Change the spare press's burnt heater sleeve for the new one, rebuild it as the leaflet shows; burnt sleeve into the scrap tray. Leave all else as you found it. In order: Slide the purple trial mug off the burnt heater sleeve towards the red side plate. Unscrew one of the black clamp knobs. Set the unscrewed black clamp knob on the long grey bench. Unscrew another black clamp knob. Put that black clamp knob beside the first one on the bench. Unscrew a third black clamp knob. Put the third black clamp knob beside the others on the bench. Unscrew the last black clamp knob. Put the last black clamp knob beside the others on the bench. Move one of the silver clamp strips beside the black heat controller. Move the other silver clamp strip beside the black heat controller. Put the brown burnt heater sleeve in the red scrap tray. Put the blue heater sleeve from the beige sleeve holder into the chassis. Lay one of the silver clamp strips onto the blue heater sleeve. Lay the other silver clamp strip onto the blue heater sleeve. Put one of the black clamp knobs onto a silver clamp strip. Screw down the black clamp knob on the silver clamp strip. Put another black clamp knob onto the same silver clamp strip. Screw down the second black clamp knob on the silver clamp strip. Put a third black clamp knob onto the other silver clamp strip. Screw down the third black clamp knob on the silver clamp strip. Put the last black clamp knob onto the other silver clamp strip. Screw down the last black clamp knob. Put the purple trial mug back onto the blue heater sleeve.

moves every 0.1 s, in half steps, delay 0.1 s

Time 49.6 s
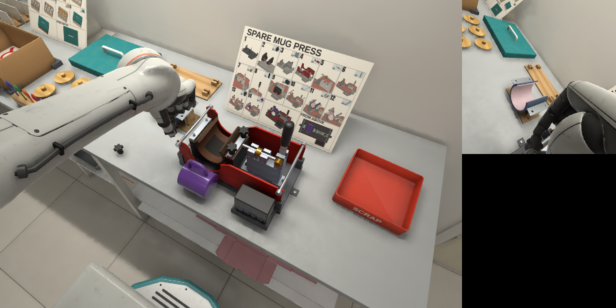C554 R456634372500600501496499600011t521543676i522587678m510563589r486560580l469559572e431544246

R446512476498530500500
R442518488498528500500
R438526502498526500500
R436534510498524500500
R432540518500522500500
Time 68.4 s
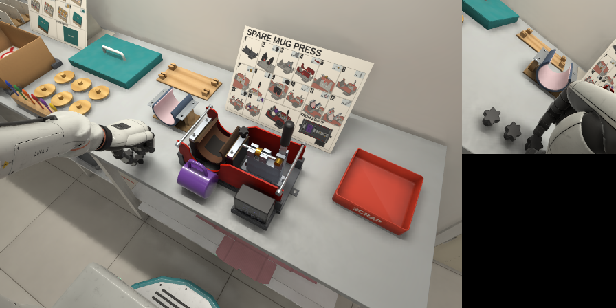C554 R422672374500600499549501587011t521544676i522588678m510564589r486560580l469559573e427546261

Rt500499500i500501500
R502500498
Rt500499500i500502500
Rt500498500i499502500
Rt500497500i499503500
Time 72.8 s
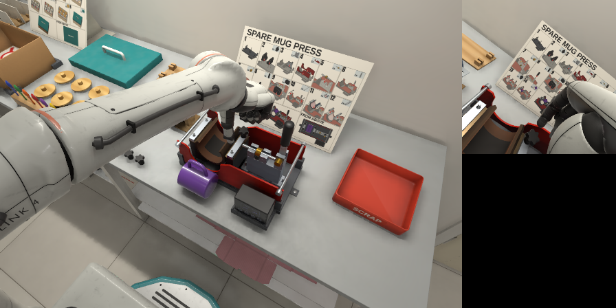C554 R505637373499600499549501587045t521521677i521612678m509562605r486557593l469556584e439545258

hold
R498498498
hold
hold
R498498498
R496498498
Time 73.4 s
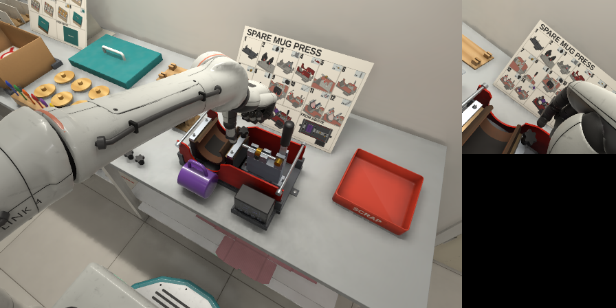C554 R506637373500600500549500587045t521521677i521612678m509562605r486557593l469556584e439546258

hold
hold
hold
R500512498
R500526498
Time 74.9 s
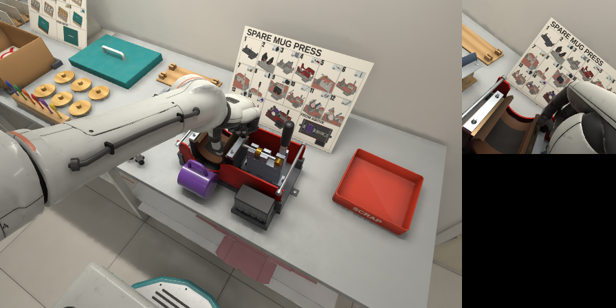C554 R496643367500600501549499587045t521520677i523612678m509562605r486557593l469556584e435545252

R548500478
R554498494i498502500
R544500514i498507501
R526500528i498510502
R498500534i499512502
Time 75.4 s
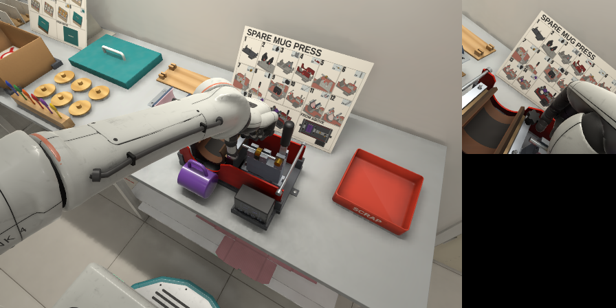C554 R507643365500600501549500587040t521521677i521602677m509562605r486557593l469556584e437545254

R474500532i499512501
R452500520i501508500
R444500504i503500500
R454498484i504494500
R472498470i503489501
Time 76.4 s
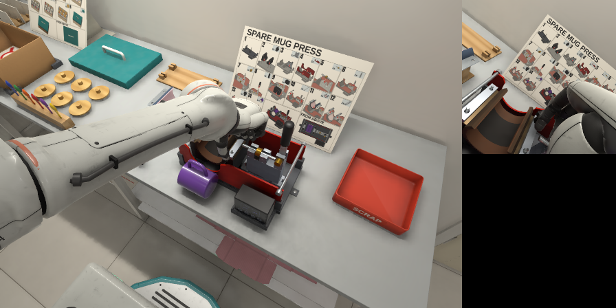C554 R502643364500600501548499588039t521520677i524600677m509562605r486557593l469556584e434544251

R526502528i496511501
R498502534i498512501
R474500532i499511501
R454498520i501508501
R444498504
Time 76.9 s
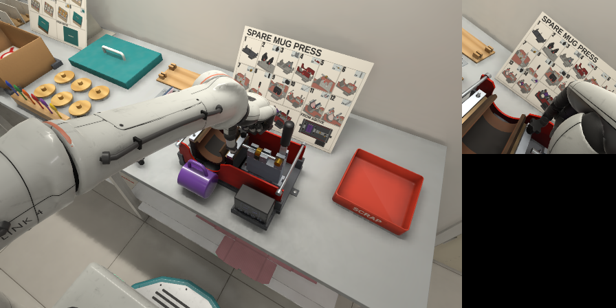C554 R505643370500600500550500587048t521521677i518618678m509562605r486557593l469556584e439545257

R452498484i503494501
R472500468i503489500
R502500462i502486500
R528500464i500486499
R550500474i498489499
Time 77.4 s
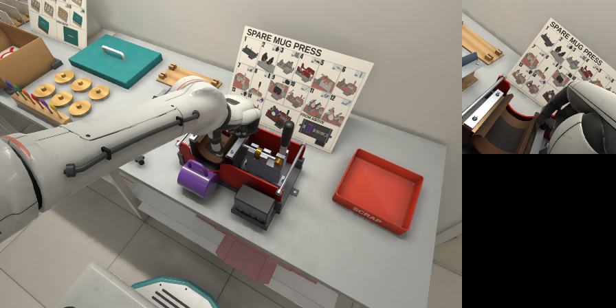C554 R497643366500600501548499588047t521520677i526614679m509562605r486557593l469556584e434544251

R560498490
R548500512i496507501
R526502528i496510501
R498502534i497513501
R474500534i498511500
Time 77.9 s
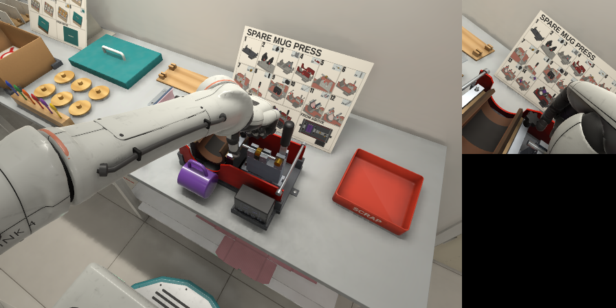C554 R508643367500600501549500587042t521521677i520605678m509562605r486557593l469556584e438545255

R452498522i500508500
R444498504i502501500
R454498484i503494501
R472500468i503489501
R502500462i502486500
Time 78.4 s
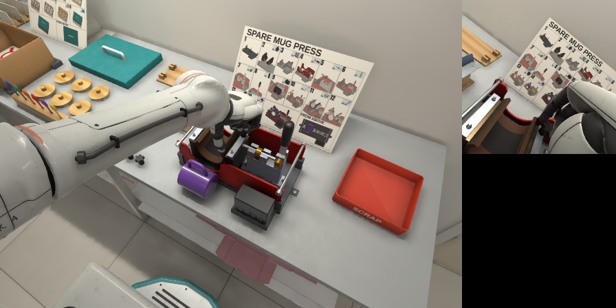C554 R497643369501600501549499587052t521520677i521624678m509562605r486557593l469556584e436545254

R528500462i500485500
R550500474i498488499
R562502486i495490499
R552500510i496505500
R528502528i496510501
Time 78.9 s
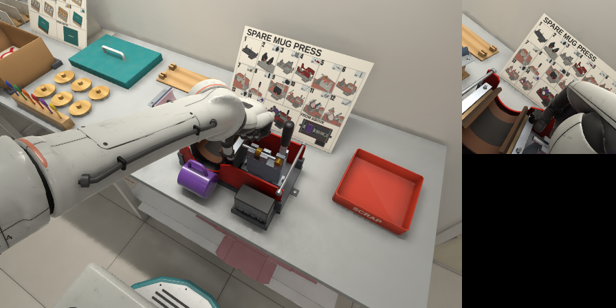C554 R505643364500600501548499588039t521520677i523599677m509562605r486557593l469556584e435545252

R498500534i496513501
R472500532i498512501
R452500520i500509501
R444500506
R452500484i503494500
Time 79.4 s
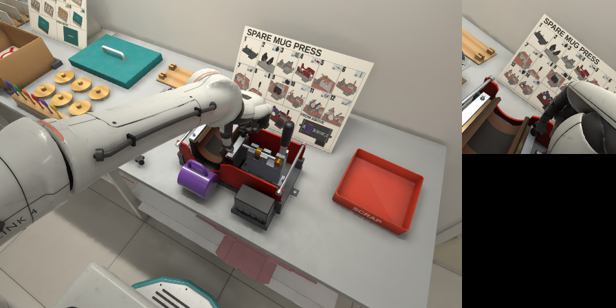C554 R502643371500600501550500587050t521521677i518622678m509562605r486557593l469556584e438545257

R474500468i502490500
R504500462i501489500
R528498466i500494500
R548500478i498497499
R554500494i498503500
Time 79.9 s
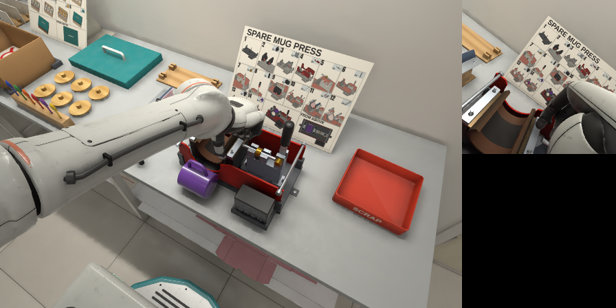C554 R500643364500600501548499588042t521520677i523605678m509562605r486557593l469556584e434544251

R544500514i498508500
R524500530i499509501
R498498532i500506500
R478498530i500503500
R482498526i501500500
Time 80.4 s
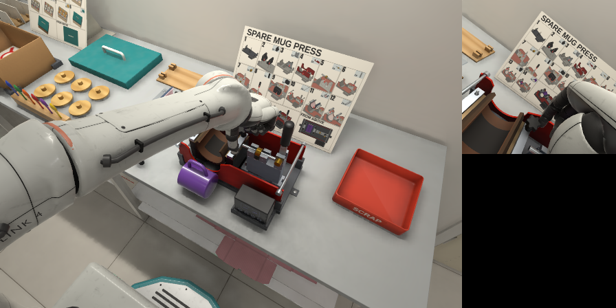C554 R506643369500600500549500587046t521521677i520615678m509562605r486557593l469556584e439545257

R496500522
R504500512i501496500
hold
R500496498i500499500
hold
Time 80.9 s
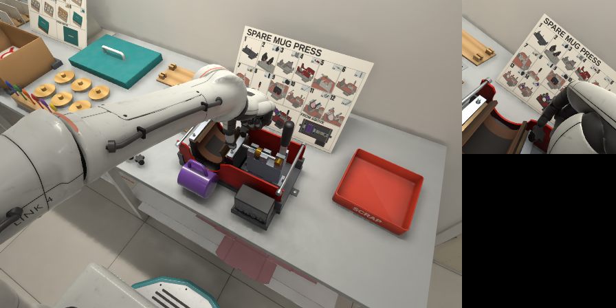C554 R505643373500600500549500587045t521520677i521612678m509562605r486557593l469556584e440546260

R500498498500498500500t500503500i500497500
R504498502500490500500t500505500i500495500
R508498506500480500500t500508500i500493500
R508498510502474500500t500511500i500490500
R508498512502474500500t500503500i500497500
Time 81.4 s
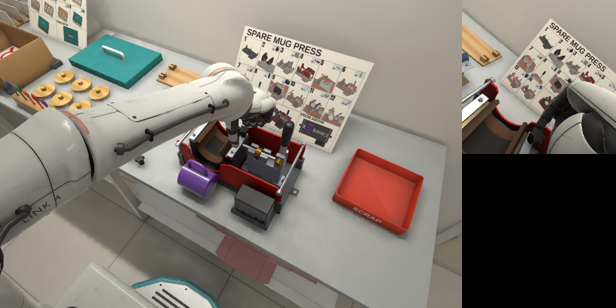C554 R506643374500600500540500592037t521526677i521606678m509562605r486557593l469556584e441546261

R506498510500476502500i500499500
R504498510500476502500t500503500i500496500
R502500506502482500500t500510500i500489500
R502498502502490500500t500512500i500488500
R500498500t500511500i500488500
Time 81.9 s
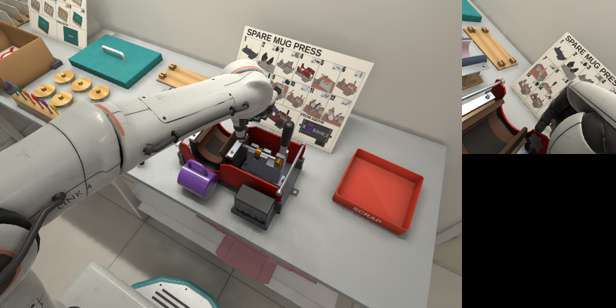C554 R508643377500600500520500598023t521535677i522597678m509562605r486557593l469556584e445548265

Rt500510500i501488500
Rt500510500i500494500
R500498498500498500500t500501499i500496499
Rt501508497i501490496m500500497r500500497l501500498
Rt502514495i503482494m500499495r500500496l501501496
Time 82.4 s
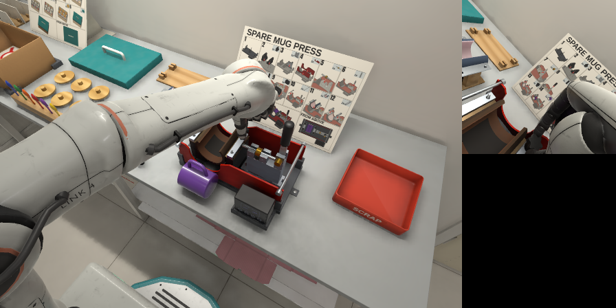C554 R508643377500600500519500598012t521542677i522589679m509562605r486557593l469556584e446548265

Rt502518495i503482494r500500496
R498498496500498500500t502519494i503482494m500500495r500500496l501501496
R498496496500480500500m500500495r500500496l501501497
R500494498500460500500t502518495r500500496l500501497
R500492498500444500500i503481494m500500496r500501496l500500497
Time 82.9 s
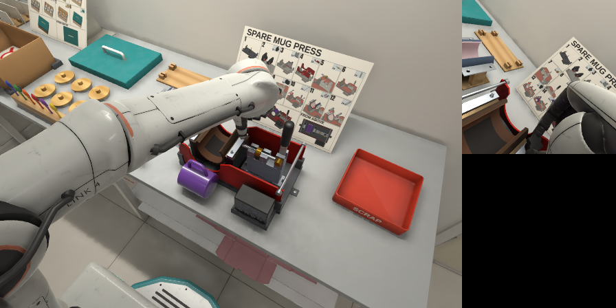C554 R508642377500600500508500600010t521544676i522587678m509562598r486557587l470557578e447548266

R500490498502434502500m500500496r500501496l500500497
R502488498500436502500m500500496r499501496l500501497
R502484498500444502500m500500496r499501497l500501497
R500476498500460502500
R500464498m500501497r500502498l500501498
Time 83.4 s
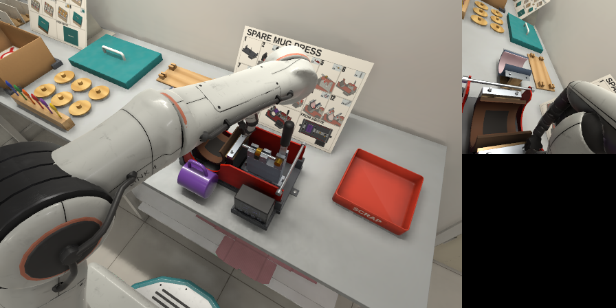C554 R508639378501600501455500589010t521543676i522587678m510562592r486558581l469559574e457554274

R498466498
R500480498498500502500
Rm500501499r499502499
R500500498
hold
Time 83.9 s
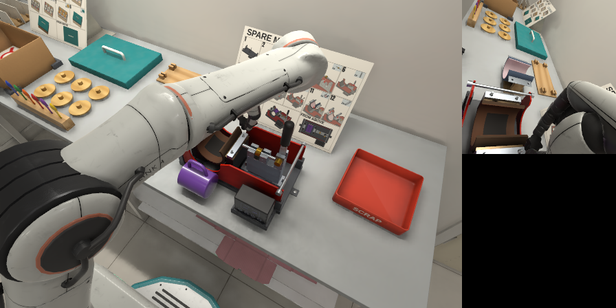C554 R508634378500600500452500588011t521543676i522587678m510564589r486561580l469560572e459555276

R486498494500504500500
R464498488500512500500
R440496480500522500500
R418494472500530500500
R406494468500534500500
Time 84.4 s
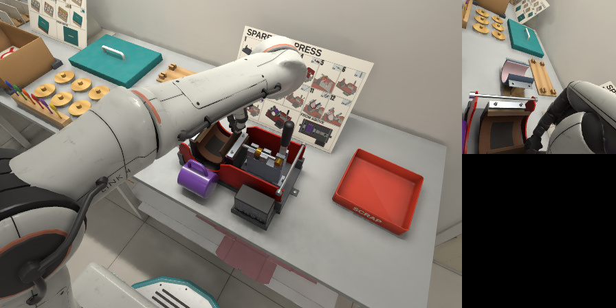C554 R499634375499600500463500593011t521543676i522587678m510564589r485561579l469560572e452551270

R404494468500534498500
R404496468500534498500
R404496468500534500500
R406498470500532500500
R414502474500530500500
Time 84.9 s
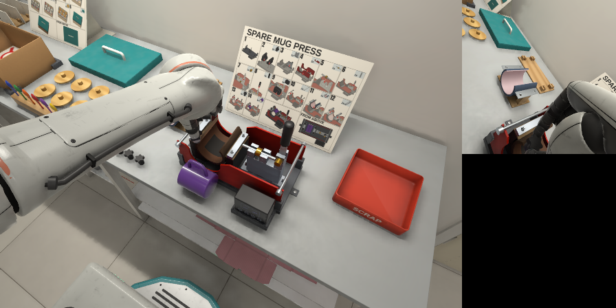C554 R472634366500600500495500600011t521543676i522587678m510564589r485561579l469560572e432544248

R424508480500528502500
R430516488500528502500
R438524494500526500500
R440532500498524500500
R444540506500524502500
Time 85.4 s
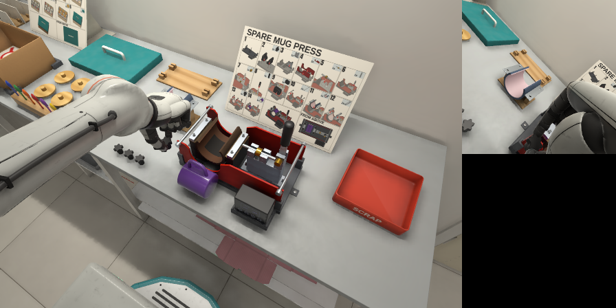C554 R453638363500600500521500598011t521543676i522587678m510564589r485561579l469560572e427545233

R446544510500524502500
R446550512500522502500
R448554514500522500500
R452560514500524500500
R462574510502518500500
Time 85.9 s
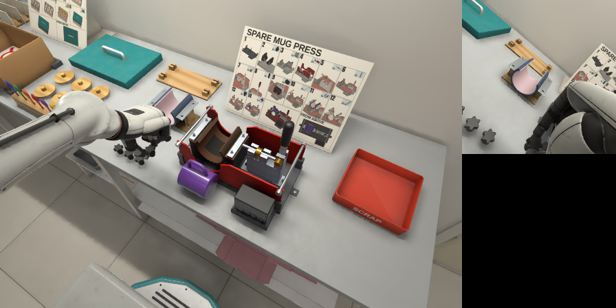C554 R438652366500600500542500591011t521543676i522587678m510564589r485561579l469560572e430544239

R474588506502512500500
R488578502
R498556500
R502536498
R502522498502502502500t502514497i502486496
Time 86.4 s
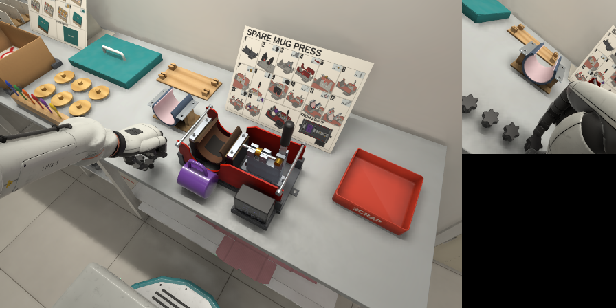C554 R433671368500600500549500587011t521543676i522587678m510564589r485561579l469560572e429544253

R502508498t501505499i501495499
Rt500499500i500501500
R502498498500500500500t500499500i500501500
Rt500498500i500502500
Rt500498500i500502500
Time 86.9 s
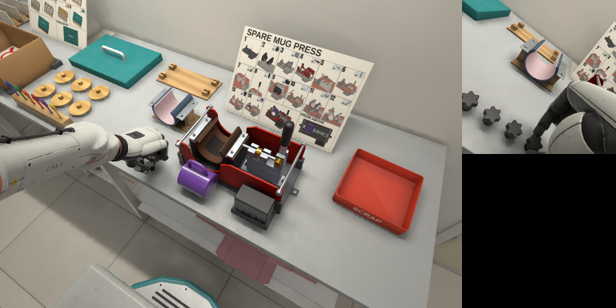C554 R433673368500600500549500587014t521541676i522589678m510564589r485561579l469560572e429545255

Rt500494500i499507500m500499502r500499502l500499502
Rt500492500i499509500m500500503l500500504
Rt500495500m499498510r500497508l500498505
Rm499499506r500498505l501497508
Rm499499505r501496506l501498505
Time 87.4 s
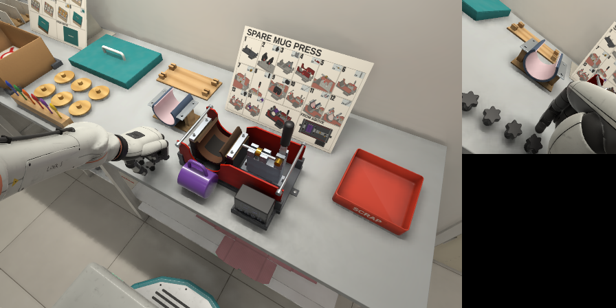C554 R433673368500600500549500587025t521534676i521599678m509562595r486558585l468558577e429545255

Rm500500503r501497505l501500504
Rr500498504l501500502
Rm500500503r500500503l501500502
Rm500500503r500501502
Rm500500503r500501502l500499502
Rm500500503
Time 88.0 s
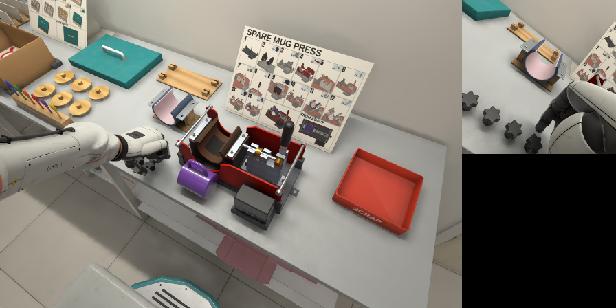C554 R433673368500600500549500587025t521534676i521600678m509561601r486556592l470556583e429545255

Rm500500503r500501502
Rm500500503l501500501
R502500498m500501503
R504500498
hold
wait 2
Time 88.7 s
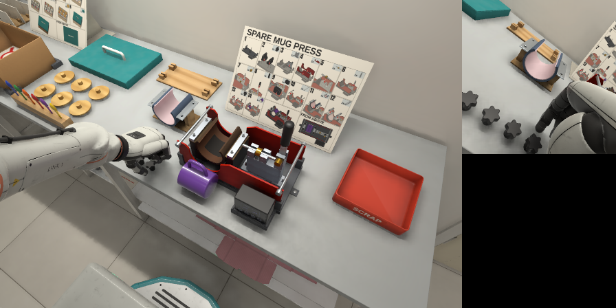C554 R433673368500600500549500587025t521534676i521600678m509562605r486557594l470556585e429545255

R500472498
R502442498t500497500i500502499
R514414496t500492500i500507499
R528402492t500487500i500512500
R542398488
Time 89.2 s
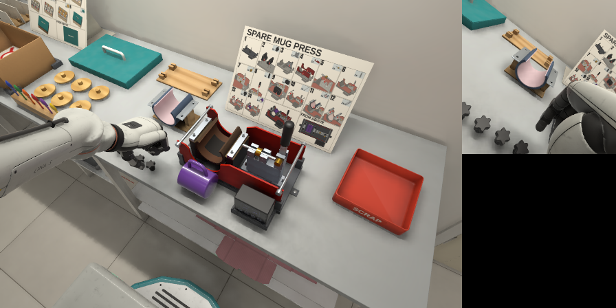C554 R435660367500600501549499587032t521529677i521604678m509562606r486557594l470556585e430544248

R552406488t500499500i500501500
R566416498t500497500i500502500
R578430512t500492500i500508500
R584462534t500485500i500515500
R586492554t500483500i500517500
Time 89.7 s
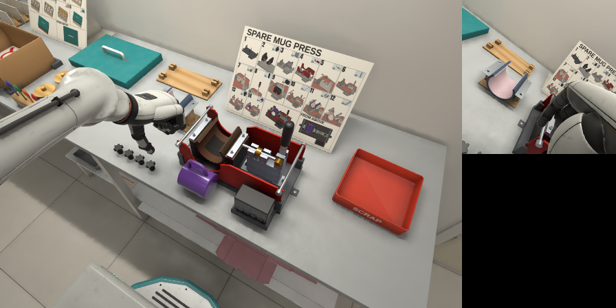C554 R452637368499600501549500587049t521518677i521615678m509562606r486557594l470556585e429544236

R588512566
R586518566i500506500
R570516554
R552510540
R530504522
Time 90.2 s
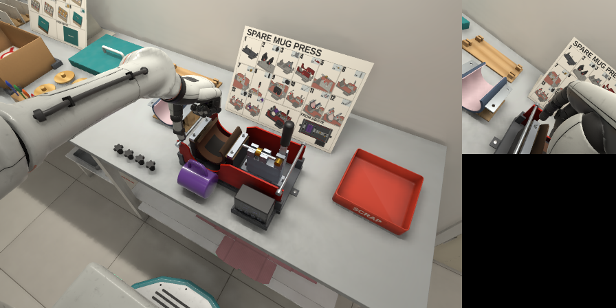C554 R473641384499600499549502587071t521504677i521629678m509562606r486557594l470556585e433545257

hold
R502498498
hold
R500502498
R498516498
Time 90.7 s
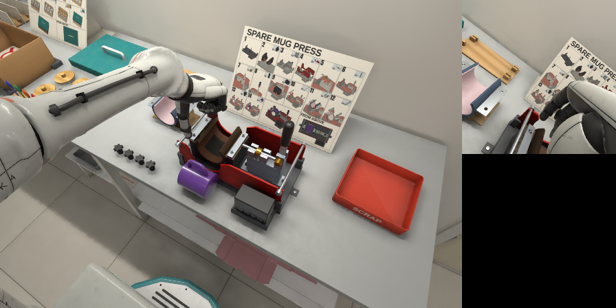C554 R476641386500600500549500587071t521504677i521629678m509562606r486557594l470556585e435546260

R498532500
R500542500
R500540498
R500522498
hold
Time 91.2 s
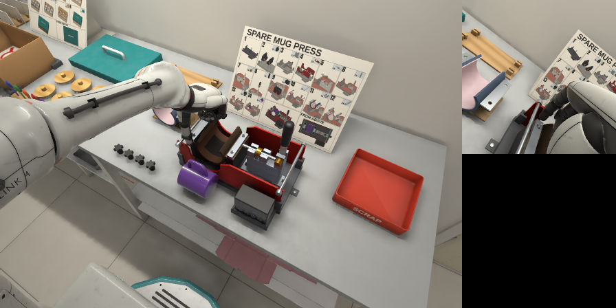C554 R475650386500600500549500587071t521503677i521629678m509562606r486557594l470556585e436546263

hold
Rt500504500i500498500
Rt500506500i500496500
Ri500496500
Rt501500500i500495500
Rt500503500i500497500m500500499l500500499
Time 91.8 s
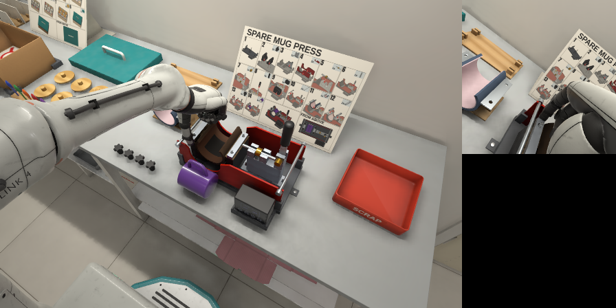C554 R475651386500600500549500587066t521507676i521627678m509562606r486557594l470556585e436546263

Rt501511500i501490500m500500496r499501497l500500497
R500500498t501520500i501484500m500499495r500500496l501500496
Rt501521500i501482500m500500495r500500496
R500498498t501522499i501480500m500500495r500500496l501501496
R500490498m500500495r500500496
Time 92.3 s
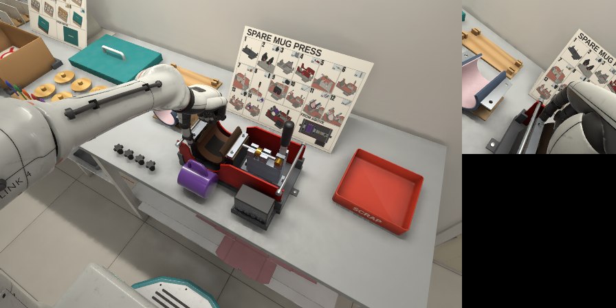C554 R475651386500600500549500587063t521509677i521625678m509562600r486557590l470556581e436546263

R502480498m500500496r500500496l501501497
R502468498m500500496r500501496l500501497
R500462498m500500496r500501496l500501497
R500456498
R500458498t500520499i501479499m500501496r499501496l500501497
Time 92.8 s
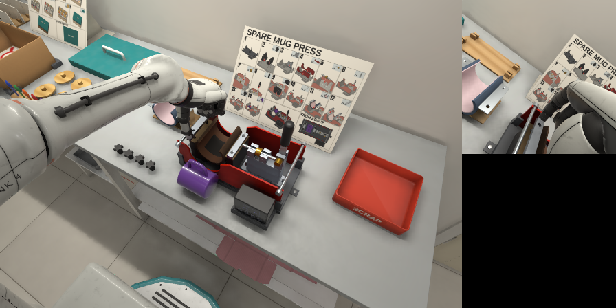C554 R475644386500600500549500587062t522510677i521625678m509562593r486558584l470558576e435546261

R500472498
hold
Rm500501498r500502498l500501498
hold
R502498494500498500500
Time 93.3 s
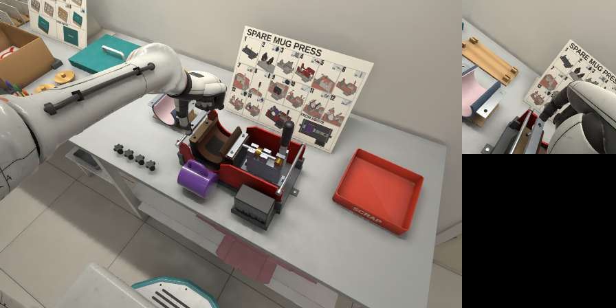C554 R475639386500600500549500587063t521510677i521625678m509563589r486559580l469559573e435545259

R510498480500486500500
R518498462500472500500
R522496454502466500500
R520496454502466500500
R520498454500466500500
